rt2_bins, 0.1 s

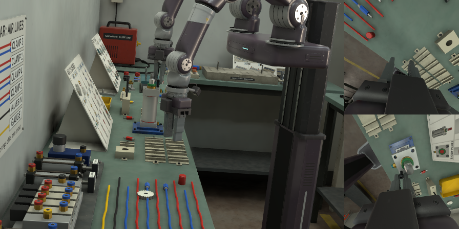R 408 -138 203, 1 -1 -100, 93 -38 1, 12. L 473 339 111, 0 0 -100, 34 -94 0, 39. Base. Camera 930 1868 543, -27 -93 -22, -96 26 9

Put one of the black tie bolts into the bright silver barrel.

0 128 127 125 129 129 128 255 128 128 128 128 128 128 150 128 128 128
